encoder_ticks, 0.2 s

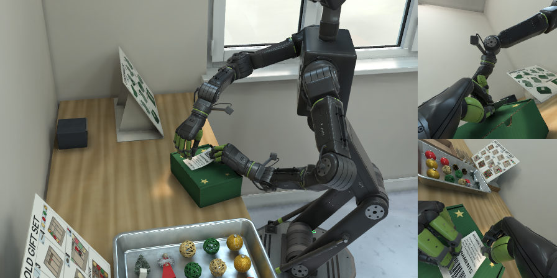R joints 71 -14 -84 66 55 -53 20, 449 272 915, 3 6 -100, 46 88 7, 6, tips 15 36 125, 21 57 125, 4 58 125, -13 58 122, -28 60 110. L joints -25 65 -32 118 72 51 -21, 371 250 907, 82 -38 -42, -47 -2 -88, 0, tips 16 -39 125, 23 -50 124, 5 -49 122, -10 -43 56, -22 -42 51. Torso joints 441. Base. Camera 188 1630 1791, 12 -85 -51, -99 -16 2
2852,1894,1097,2799,2679,1449,2273,6,15,36,125,21,57,125,4,58,125,-13,58,122,-28,60,110,1760,2789,1684,3393,2867,2633,1804,0,16,-39,125,23,-50,124,5,-49,122,-10,-43,56,-22,-42,51,441,0,0,2048

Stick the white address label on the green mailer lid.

2855,1889,1080,2792,2682,1462,2282,6,15,36,125,21,58,126,4,57,125,-13,58,122,-28,60,110,1761,2788,1683,3391,2865,2633,1806,0,17,-54,119,21,-42,120,5,-43,118,-10,-44,56,-21,-41,51,442,0,0,2048
